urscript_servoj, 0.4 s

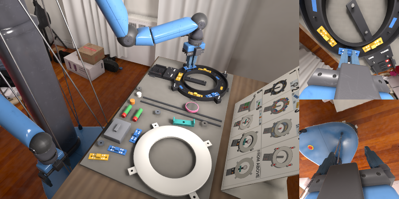R joints -2 -34 86 0 -52 2, 136 -214 554, 0 0 -100, 0 -100 0, 94. L joints 36 16 91 0 -106 -76, 443 477 813, 0 0 -100, -64 -76 0, 13. Torso joints 659. Base. Camera 658 -408 1393, -32 65 -69, 88 47 3
servoj([-0.0335, -0.5917, 1.5003, -0.0001, -0.9087, 0.0337]) # right
rq_move(0) # right
servoj([0.6244, 0.2718, 1.5809, 0.0025, -1.8568, -1.3242]) # left
rq_move(220) # left
set_torso([0.659])
set_base([0.000, 0.000, 0.0000])

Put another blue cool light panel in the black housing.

servoj([0.6340, 0.2605, 1.5686, 0.0217, -1.8282, -1.3210]) # left
rq_move(255) # left
set_base([0.000, 0.000, 0.0001])
